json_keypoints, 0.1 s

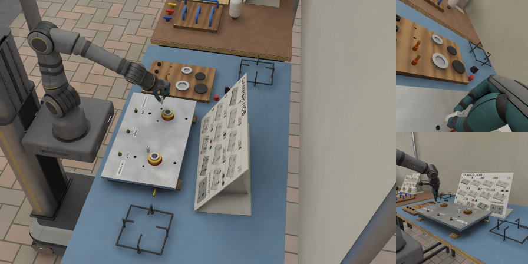R 411 104 96, 0 0 -100, 70 71 0, 1, tips 13 29 105, 14 49 105, 5 38 53. Base. Camera 713 -1008 1229, -9 65 -76, 98 17 3
{"arm": {"points": [411.7, 103.4, 216.2, 403.9, 96.3, 96.2, 418.7, 111.3, 96.2], "thumb": [13.1, 29.5, 104.6], "index": [13.8, 48.5, 105.1], "middle": [5.2, 37.8, 53.1]}, "base": [0.0, 0.0, 0.000]}

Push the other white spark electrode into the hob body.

{"arm": {"points": [411.9, 97.1, 203.9, 404.3, 89.8, 84.0, 418.4, 104.0, 83.9], "thumb": [13.8, 40.0, 101.2], "index": [15.3, 38.6, 101.4], "middle": [5.2, 37.8, 52.9]}}
